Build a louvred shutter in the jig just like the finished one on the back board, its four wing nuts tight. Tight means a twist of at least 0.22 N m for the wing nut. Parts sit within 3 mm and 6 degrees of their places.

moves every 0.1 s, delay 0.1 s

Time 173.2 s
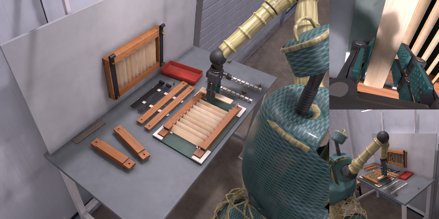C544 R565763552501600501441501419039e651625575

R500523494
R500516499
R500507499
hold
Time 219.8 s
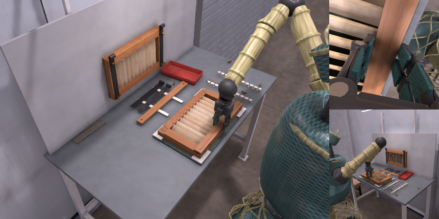C544 R570769502500600500580500440040e641639567

R500505500e497504502
Re499503502
hold
R500500500
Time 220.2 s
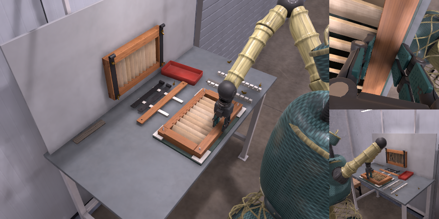C544 R570771502501600500580499440040e640640567

hold
R499500500500500500510
hold
R500500499
hold
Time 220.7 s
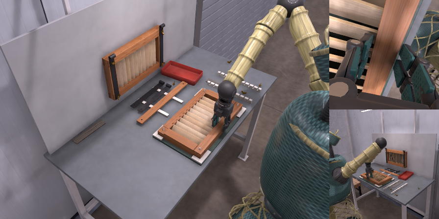C544 R569771502501600500580499440050e640640567

hold
hold
R500488500
R498476502e515491499
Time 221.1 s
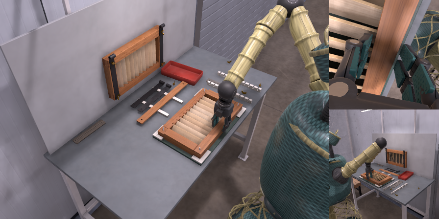C544 R569769502501600500580499440050e641639567

R488472510e515494501
R476475519e509500503
R465484527500500500500e500507504
R460492531e492511505
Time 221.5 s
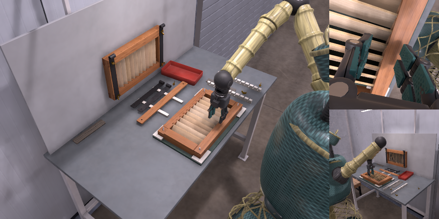C544 R560759510500600500580500440050e645639568

R458495532e487513505
R458496533e485513504
R458496533e483513503
R458496533e482513502
